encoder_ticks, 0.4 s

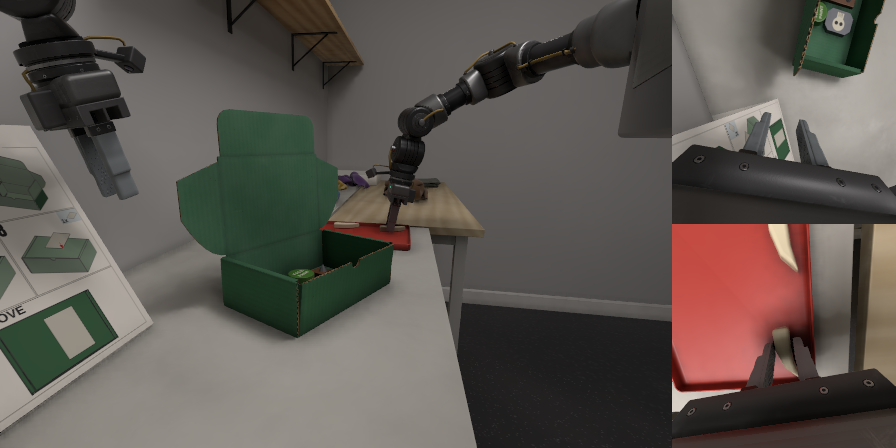R joints 89 47 -122 81 -47 3 -79, 579 -409 820, 16 10 -98, 43 -90 -2, 26. L joints 105 20 -131 52 -62 48 -151, 663 285 996, -7 -26 -96, -99 16 3, 36. Torso joints 758. Base. Camera 226 539 1052, 47 -85 -22, -87 -49 1
3059,2578,665,2972,1510,2084,1153,26,3237,2275,552,2635,1346,2593,327,36,758,0,0,2048

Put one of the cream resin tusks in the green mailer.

3060,2579,665,2973,1510,2083,1153,19,3237,2275,552,2635,1346,2593,327,36,758,0,0,2048
